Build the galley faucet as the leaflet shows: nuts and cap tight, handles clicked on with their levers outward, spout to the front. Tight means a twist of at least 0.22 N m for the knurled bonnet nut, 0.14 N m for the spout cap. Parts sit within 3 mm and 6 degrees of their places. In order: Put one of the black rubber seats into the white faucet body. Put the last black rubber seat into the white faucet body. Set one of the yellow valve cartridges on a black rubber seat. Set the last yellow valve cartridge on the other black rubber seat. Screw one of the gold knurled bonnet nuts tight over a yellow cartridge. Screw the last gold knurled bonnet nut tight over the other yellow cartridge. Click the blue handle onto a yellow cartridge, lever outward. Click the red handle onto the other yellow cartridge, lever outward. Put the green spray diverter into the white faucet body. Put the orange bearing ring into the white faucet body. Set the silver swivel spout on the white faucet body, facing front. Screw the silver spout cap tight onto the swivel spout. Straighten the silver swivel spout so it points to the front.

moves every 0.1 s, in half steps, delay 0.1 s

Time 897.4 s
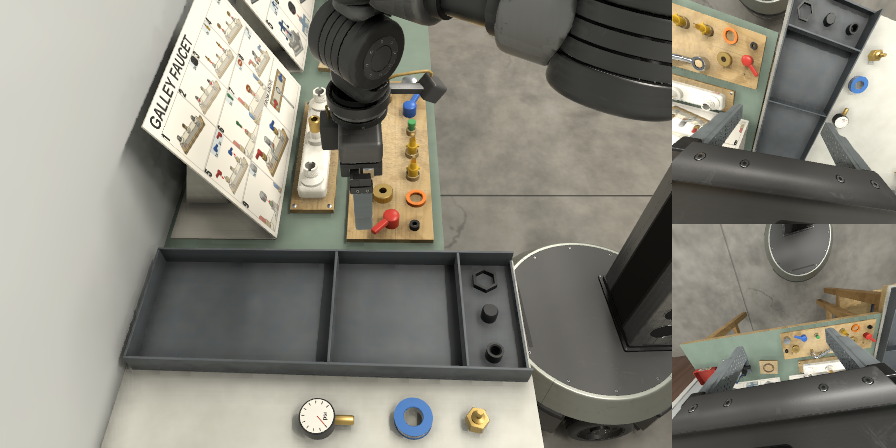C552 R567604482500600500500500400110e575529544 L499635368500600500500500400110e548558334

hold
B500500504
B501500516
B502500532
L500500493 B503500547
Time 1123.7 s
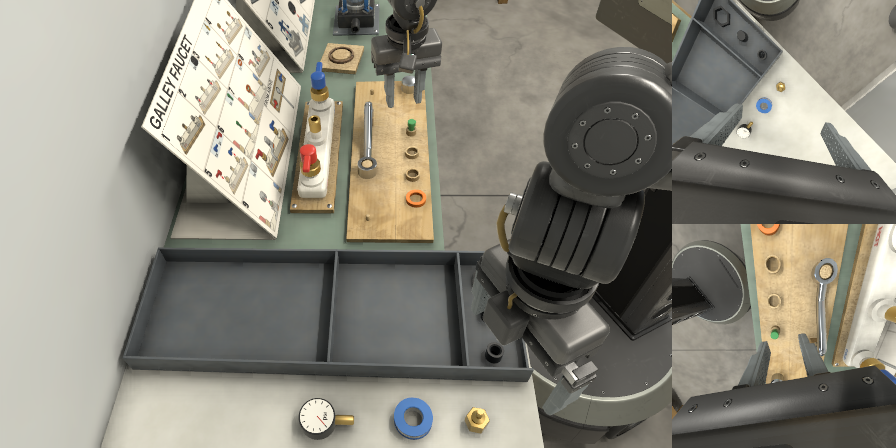C552 R521668450500600500401500483041e512569503 L536635310500600500543500410110e595559299

R515548511
R505536504
R502518501
R500506500
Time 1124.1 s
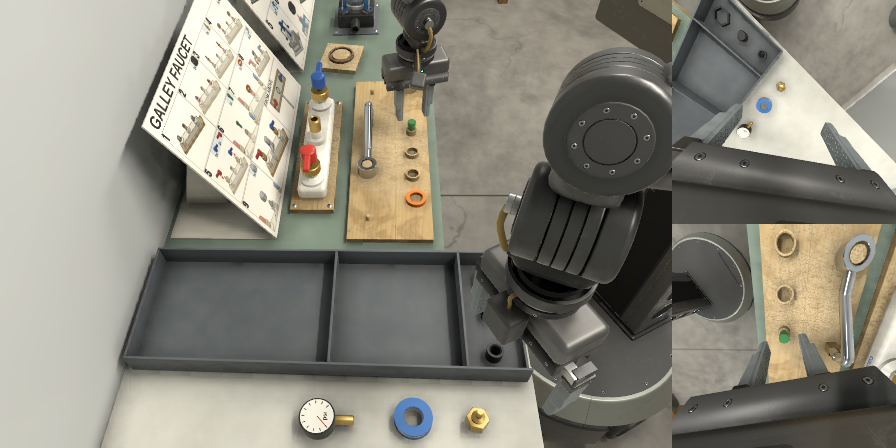C552 R524678453500600500402500482041e510577502 L536635310500600500543500410110e595559299

hold
hold
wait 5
R501504498
R501510498
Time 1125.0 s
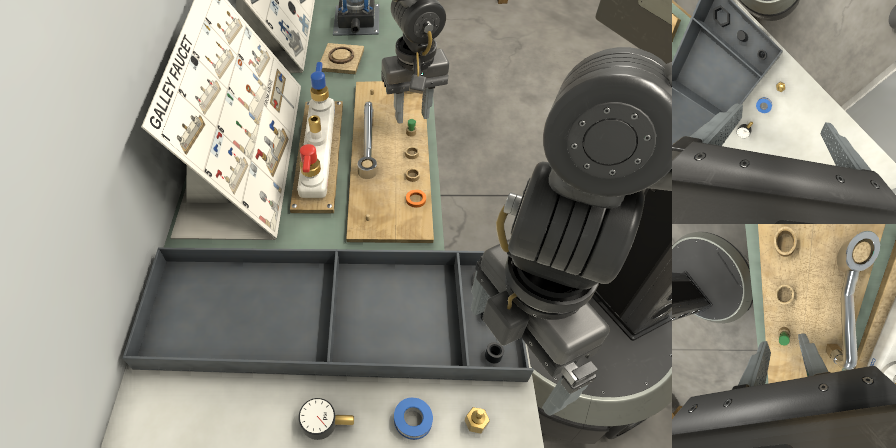C552 R524679453500600500402500482041e510577502 L536635310500600500543500410110e595559299

R500514500
R500516503
R502514501
R500510500
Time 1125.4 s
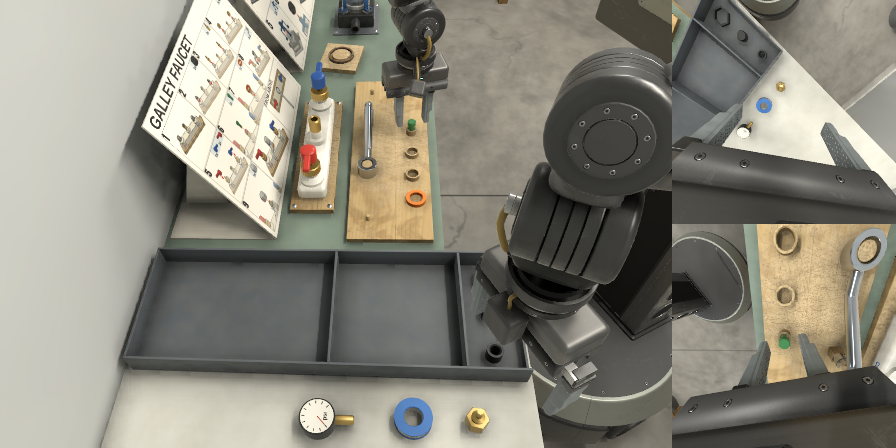C552 R524681453500600500402500482041e510579502 L536635310500600500543500410110e595559299

hold
hold
hold
R502500501500500500495
hold
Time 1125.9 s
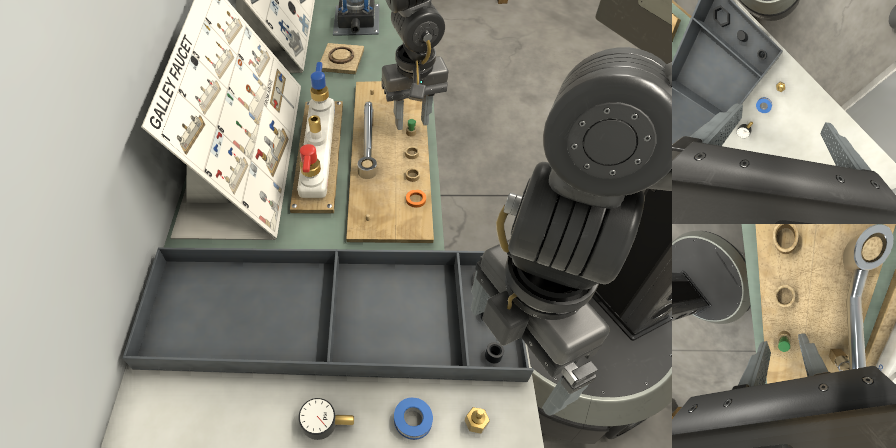C552 R524683453500600500402500482041e510580502 L536635310500600500543500410110e595559299

hold
R500500500500500500495
hold
R500500500500500500495
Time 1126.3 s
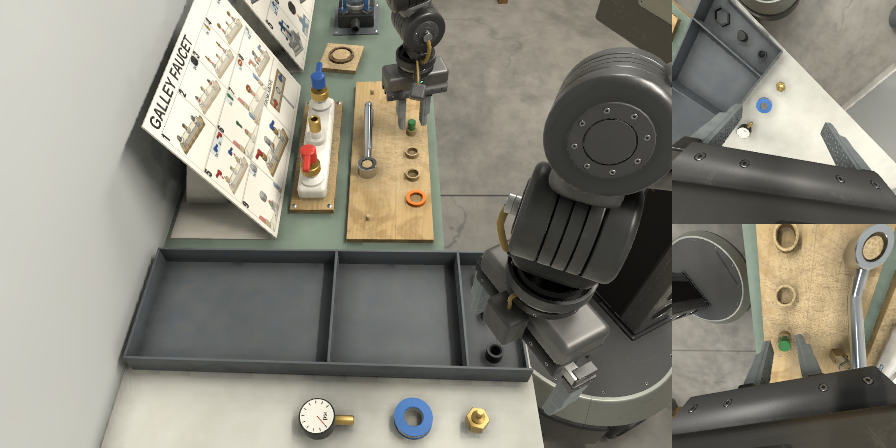C552 R524683453500600500402500482032e510581502 L536635310500600500543500410110e595559299

hold
R500500500500500500495
hold
R500500500500500500495
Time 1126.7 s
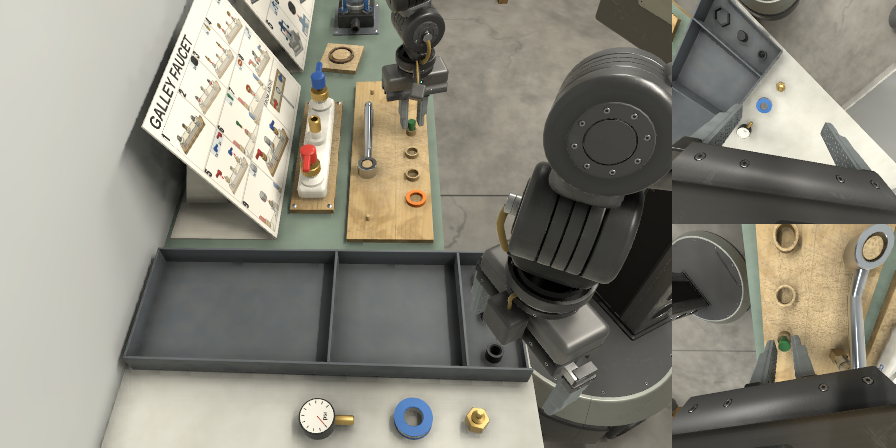C552 R524683453500600500402500482022e510581502 L536635310500600500543500410110e595559299

hold
R500498500500500500495
hold
hold
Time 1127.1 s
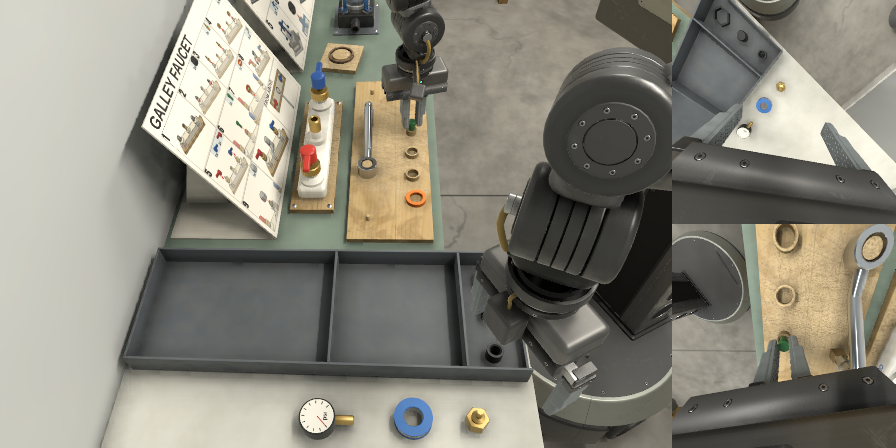C552 R524683453500600500402500482015e510581502 L536635310500600500543500410110e595559299

hold
R500500500500500500495
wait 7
R500484500
R500466500
R500446500
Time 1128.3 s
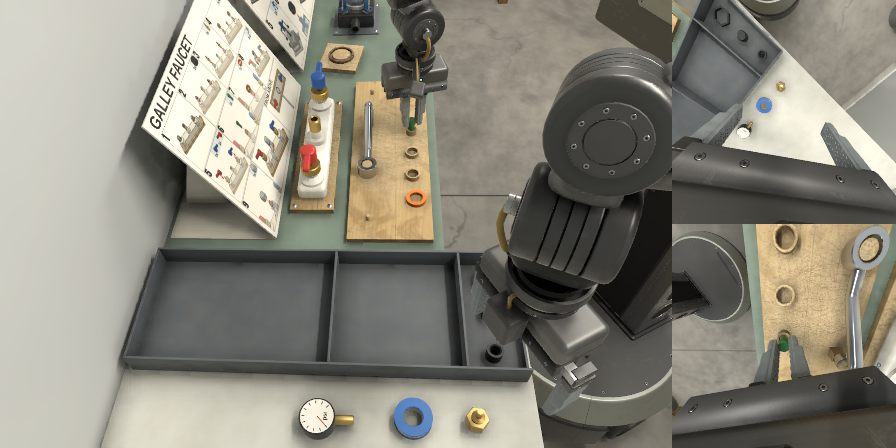C552 R524681453500600500402500482015e510580502 L536635310500600500543500410110e595559299

R498434499e510446510
R491424499
R484424495500500500500
R469426492
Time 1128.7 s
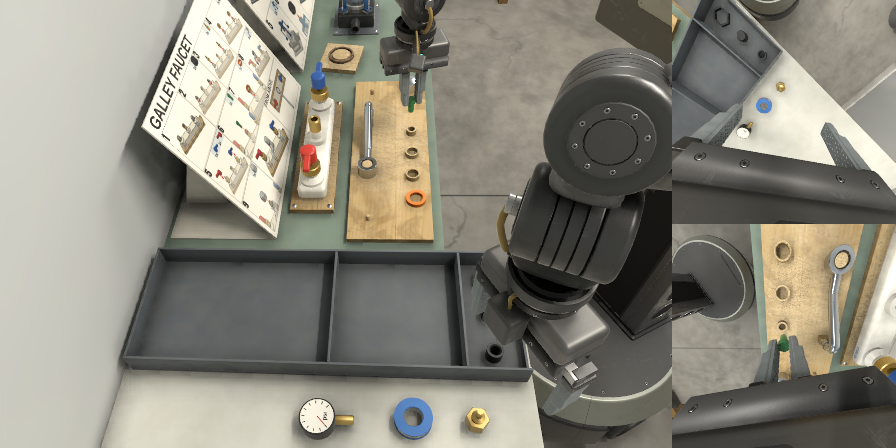C552 R523667453500600500402500482015e512570504 L536635310500600500543500410110e595559299

R455436490
R439450488e508464499
R429466485
R421476482
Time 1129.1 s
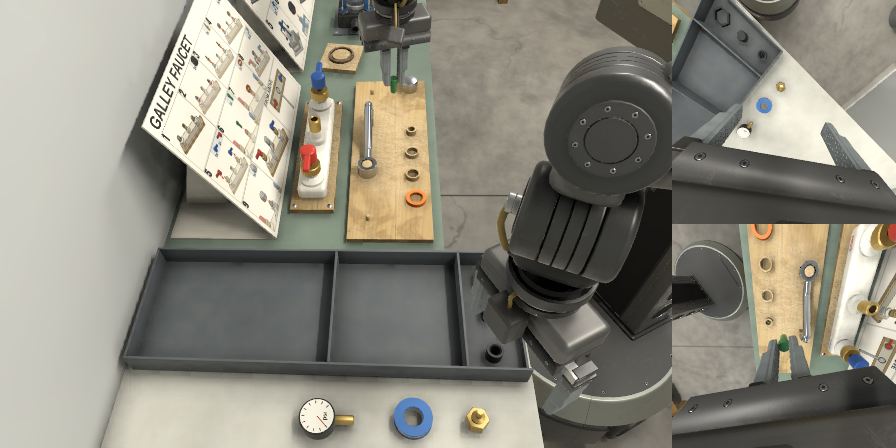C552 R513655451500600500402500482015e515561506 L536635310500600500543500410110e595559299

R422486485
R421494487
R421502487
R420510484
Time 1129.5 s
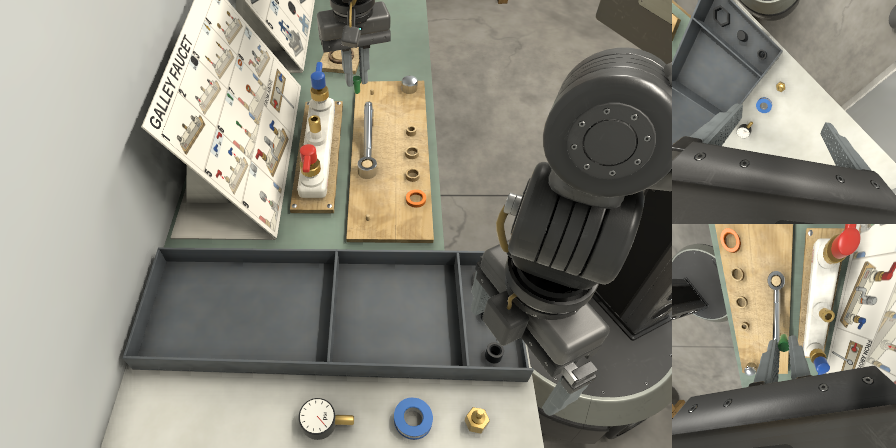C552 R496652447501600500402500482015e514560502 L536635310500600500543500410110e595558299

R423516483
R433526486
R448532489
R468532494
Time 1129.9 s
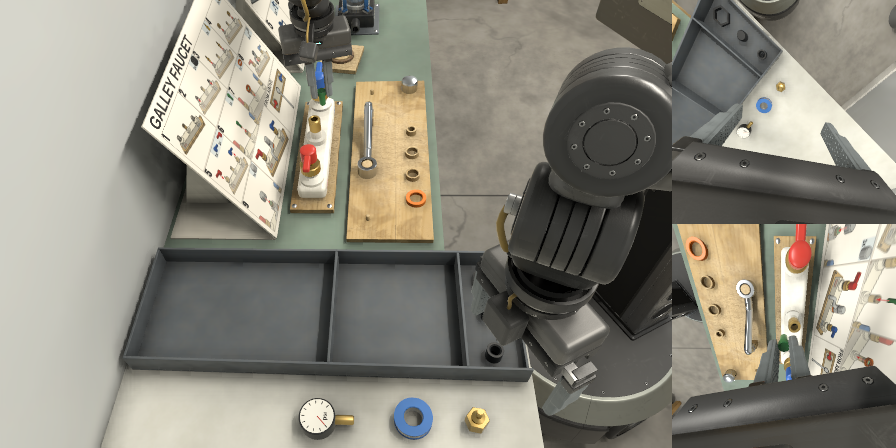C552 R481656444501600500402501482015e511563494 L536635310500600500543500410110e595558299

R486526499
R497516500
R500506500
hold
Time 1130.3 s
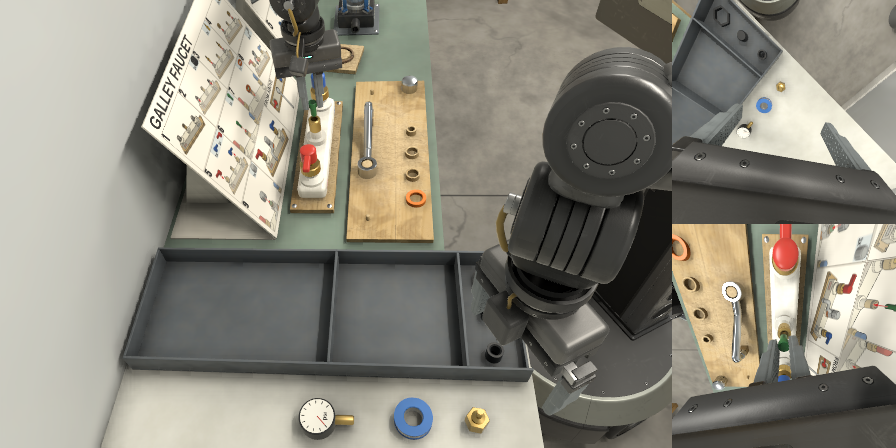C552 R478661444500600500402500482015e510567491 L536635310500600500543500410110e595558299

hold
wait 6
R500504500
R500506500
R500510500e499500494
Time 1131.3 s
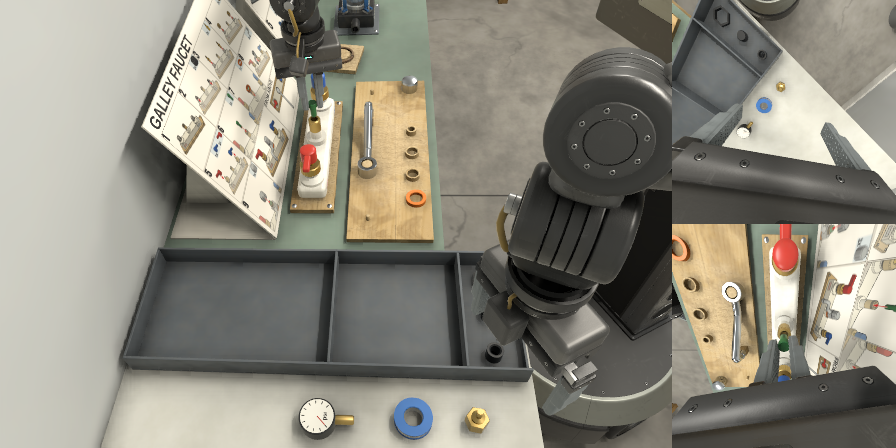C552 R478661444500600500402500482015e510567491 L536635310500600500543500410110e595558299

R500510500
R500512500
R500512500
R500512500
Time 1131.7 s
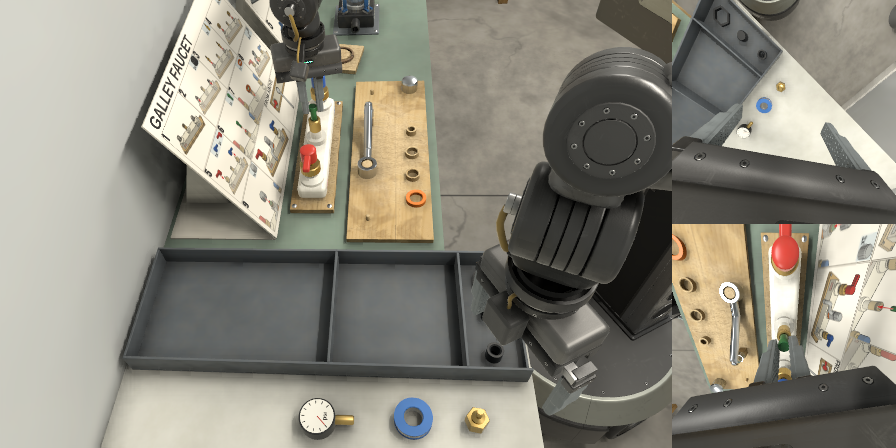C552 R478663444500600500402500482015e510568490 L536635310500600500543500410110e595558299

R500512500
R503512500
R503512500
R500510500
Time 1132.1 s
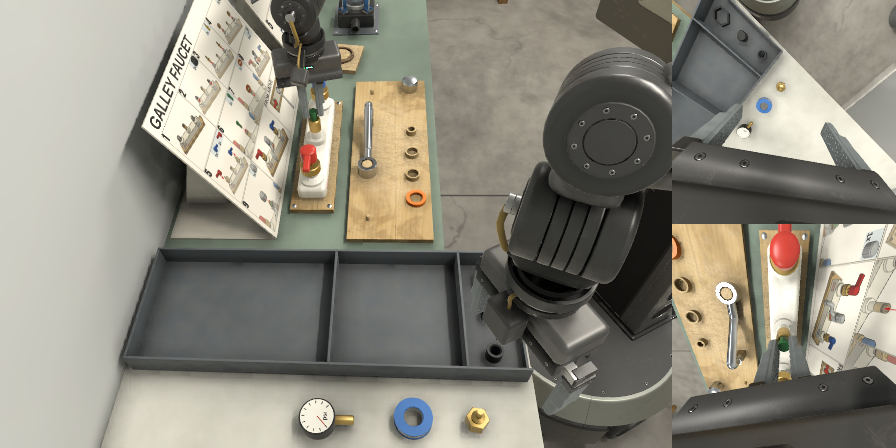C552 R478666444500600500402500482015e509569489 L536635310500600500543500410110e595558299

R500510500
R500508500
hold
R500502500
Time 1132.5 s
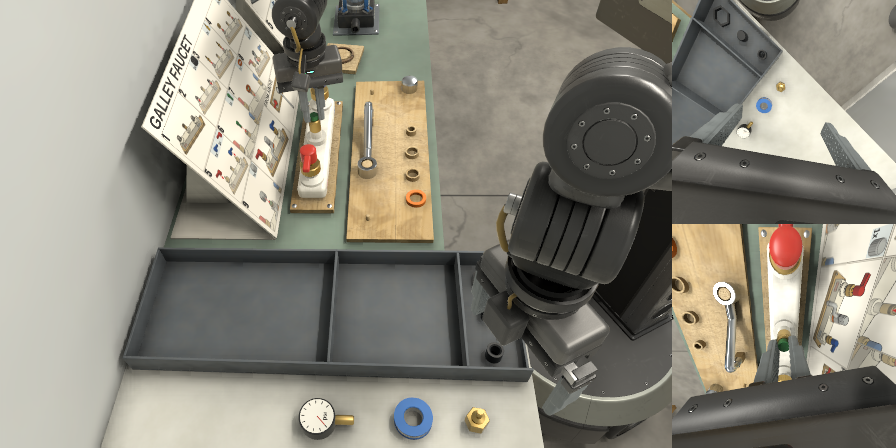C552 R478668444500600500402500482015e509571489 L536635310500600500543500410110e595558299

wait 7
R500504500
hold
R500506500
hold
hold
R500502500500500500515
hold
R500500500
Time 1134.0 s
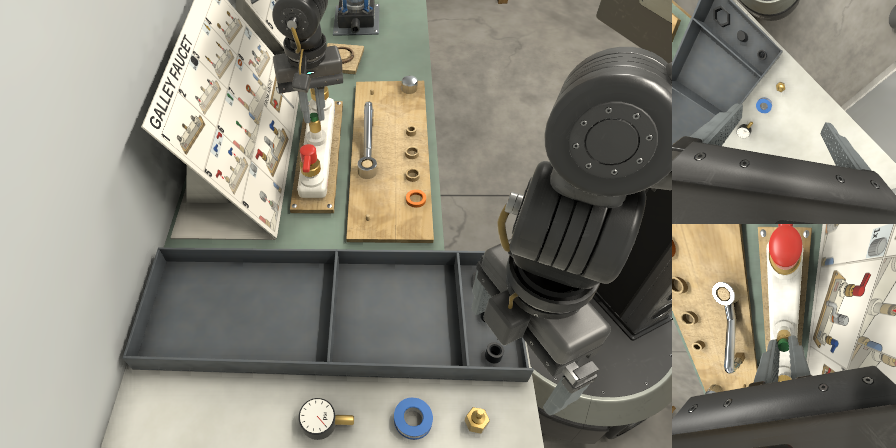C552 R478668444499600500402499482015e509571489 L536635310500600500543500410110e595558299

hold
hold
hold
hold
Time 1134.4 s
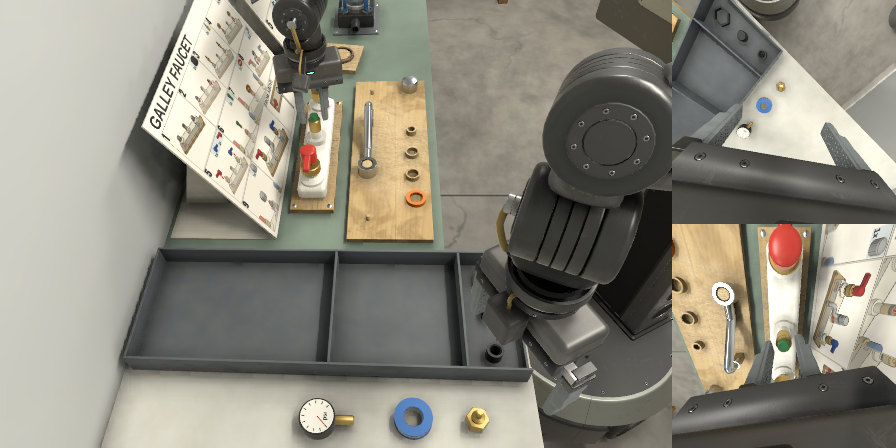C552 R478668444500600500402499482030e509571489 L536635310500600500543500410110e595558299

hold
R503484500
R507468498500500500522
R520452493
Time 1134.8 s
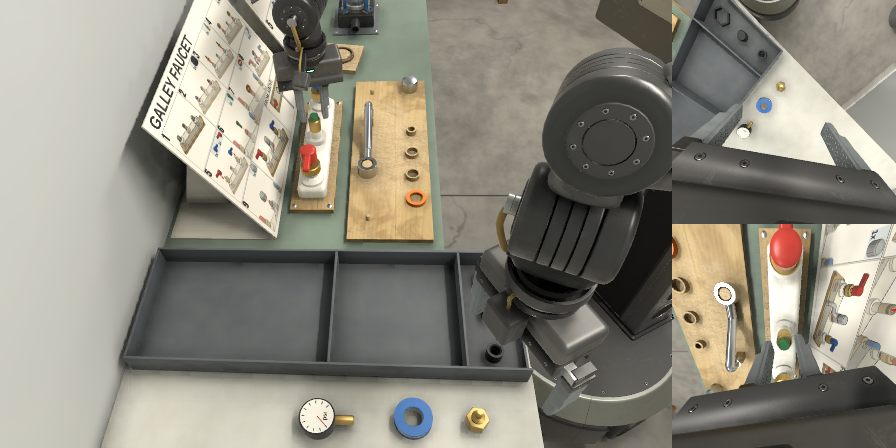C552 R478666443500600500402500482030e509570490 L536635310500600500543500410110e595558299

R539446487
R557458473
R569476464
R573494454
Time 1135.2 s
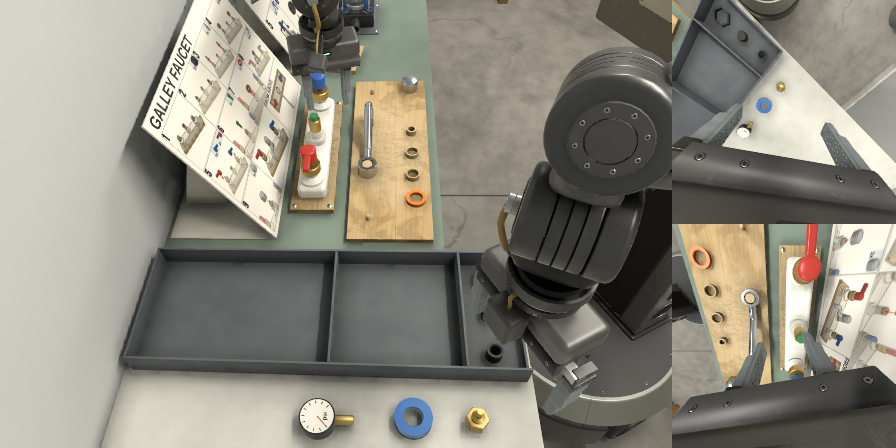C552 R487657439499600500402499482052e511564491 L536635310500600500543500410110e595558299

R573504452
R571512448e498500459
R567516445
R565524446
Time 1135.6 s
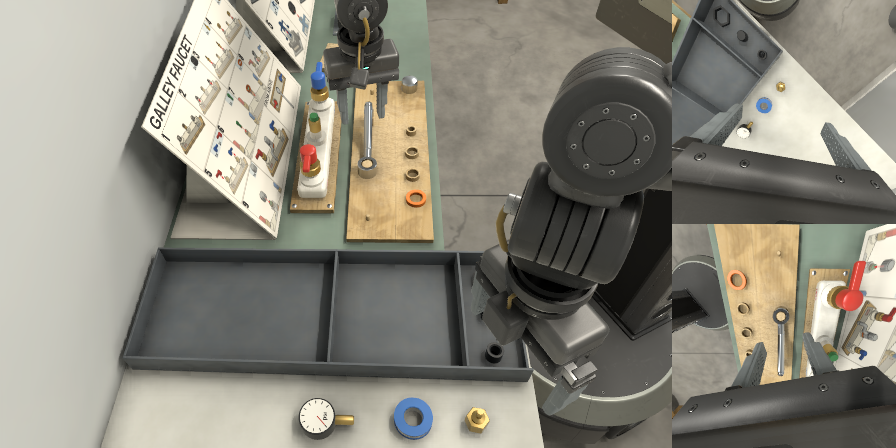C552 R502658429499600500402499482052e511563485 L536635310500600500543500410110e595558299

R563530444
R559538447
R553544447
R547554453
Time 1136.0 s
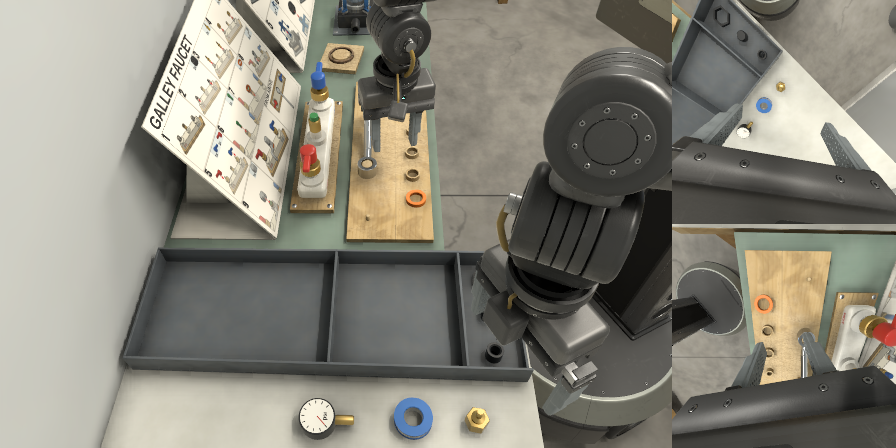C552 R515665418499600500402499482052e510567473 L536635310500600500543500410110e595558299

R540560460
R528564471
R517560480e501540471
R507548490
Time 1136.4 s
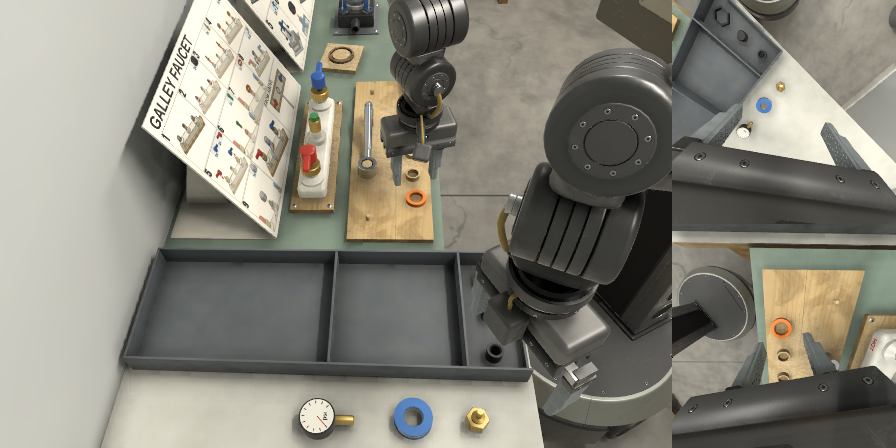C552 R522677410500600500402500482052e510577462 L536635310500600500543500410110e595558299

R502534497
R503518500
hold
hold
